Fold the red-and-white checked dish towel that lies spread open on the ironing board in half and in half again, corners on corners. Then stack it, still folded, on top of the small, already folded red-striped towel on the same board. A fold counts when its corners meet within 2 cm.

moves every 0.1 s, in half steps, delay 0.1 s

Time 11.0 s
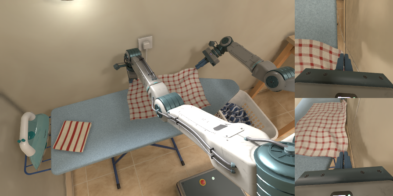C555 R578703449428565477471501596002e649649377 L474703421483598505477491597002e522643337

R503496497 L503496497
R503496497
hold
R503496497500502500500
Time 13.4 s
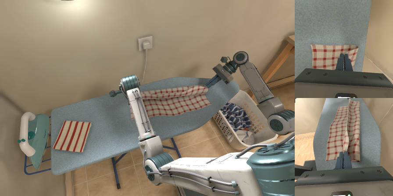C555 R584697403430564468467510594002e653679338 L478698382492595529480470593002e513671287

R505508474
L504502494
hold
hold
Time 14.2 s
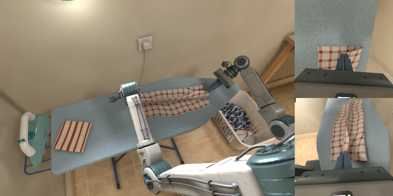C555 R585699398430564467466511594002e653681332 L479700378493595530480469593002e511672280

R506496498
hold
hold
hold
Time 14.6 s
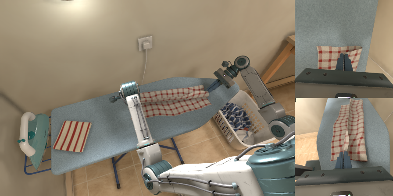C555 R585699398430564467466511594002e653681332 L479700378494595530480469593002e511672280

hold
R506508483 L505508481
R507520465 L509518464
R510530449498500501500 L511528446
R510532440 L512528437
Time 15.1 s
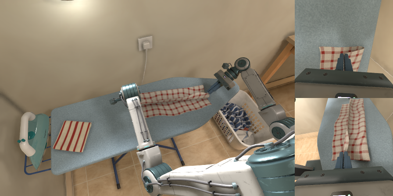C555 R586701395430564467466511593002e654682330 L479702376493595530480469593002e511673277

R509532442 L512528437
R509530451501498502514 L510526444498502501515
R506520467500498500512 L507518463498502501512
hold
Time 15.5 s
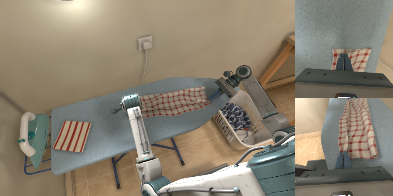C555 R587706386430563467466511593002e655684320 L481707366493595530481470593002e510673265

R503502492500500500500
hold
hold
R503498497500500500516 L502496495498498501500
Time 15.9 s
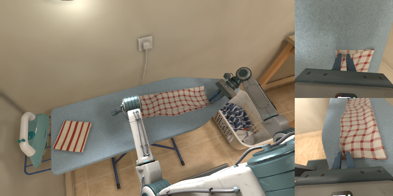C555 R587707386430563467466511593014e655685319 L481707365493595530481470593014e510673264

R504496488 L505498485488498498500
R507494480 L509502475477498496504
R511484478 L512504461467500494500
R516474487 L512502454465502493500
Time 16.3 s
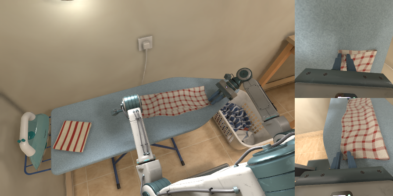C555 R588706383430563467466512593030e655685317 L482708362495598520480479596014e511673266

R525466497 L509480464478508498500
R536464503 L504458483494516502532
R544462508502502499500 L502448499507528506500
R551462514506504498500 L502452510511538506500
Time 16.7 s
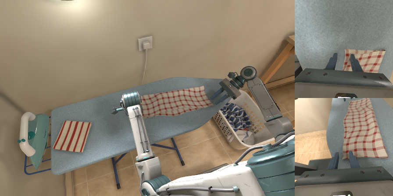C555 R591702383430563467466511593030e657685317 L482705358496599512485487598049e510673267

R553466520509506494500 L502466516507546506500
R550472523512508491500 L501480519502550506500
R547476526513510488500 L500490522500552504500
R545478527513510488500 L501494523498552505500
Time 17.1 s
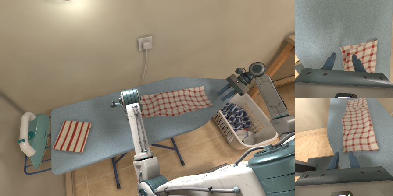C555 R600697387432568473470507595030e664686319 L482700361497599517513484598050e508671268

R545476527515510490500 L501494523498552505500
R545474527515510490500 L503496523498552505500
R547474526515510490500 L503496523498552505500
R548472528513510488500 L503496523498552505500
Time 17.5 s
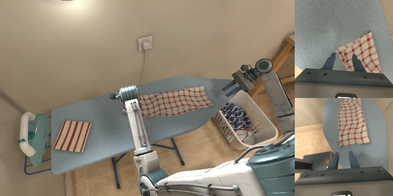C555 R606694391434573482475502597030e668686321 L482700364499599516537485592050e508671272

R546474529513510488500 L502498521498552505500
R547474531514510488500 L500496522498552505500
R547474531515510490500 L500498522498552505500
R548474528515510490500 L500496522498552505500
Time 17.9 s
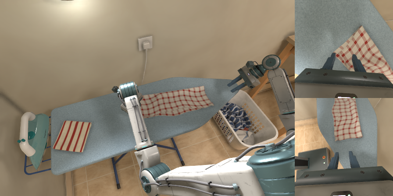C555 R613690396438578491481496598030e673686324 L481700368501599515562488577050e509671277

R545474525515510490500 L500498522498552505500
R542476524514510488500 L501498523498552505500
R539478523513508488500 L499500524495552504500
R539478523509506490500 L498506522494552502500
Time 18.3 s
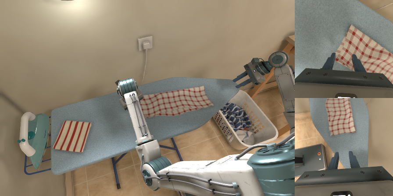C555 R620686401443582501486489598030e678686326 L481700371502599513582491557050e510671283

R537480522508504493500 L498510522491552499500
R533482519504502494500 L500516522488550498500
R527486515502500495500 L500514517488542498500
R519490510500500496500 L501514513490534497500
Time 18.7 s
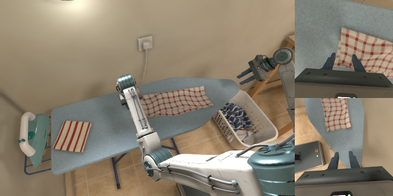C555 R625683404447584505487486598030e682685329 L480702375506600507594493532050e512670290

R511494506
hold
R504496499
hold
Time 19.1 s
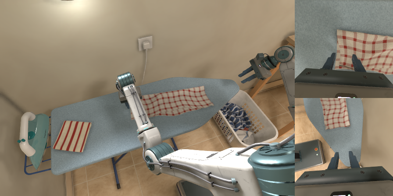C555 R627682406448585505487486598030e684684332 L480704377507600502597492521050e513669295

hold
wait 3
L502498499
R499498498 L500498500
hold
